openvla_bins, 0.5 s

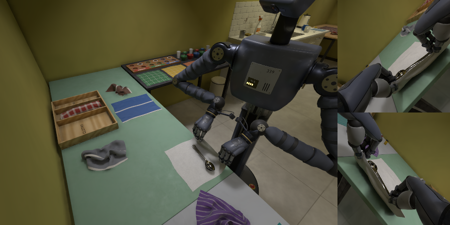R 178 146 923, -20 84 51, -63 29 -72, 0, tips 16 43 125, 23 53 126, 3 50 125, -12 47 122, -28 49 109. L 267 227 806, -20 84 50, 91 -2 41, 0, tips 16 -46 124, 21 -58 127, 4 -53 125, -12 -49 122, -27 -51 109. Base. Camera 732, 2 -79 -61

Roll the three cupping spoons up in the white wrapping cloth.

118 130 122 152 151 99 0 128 128 128 128 128 128 128 128 128 128 128 128 128 128 128 116 131 121 152 151 99 0 128 128 128 128 128 128 128 128 128 128 128 128 128 128 128 128 128 128
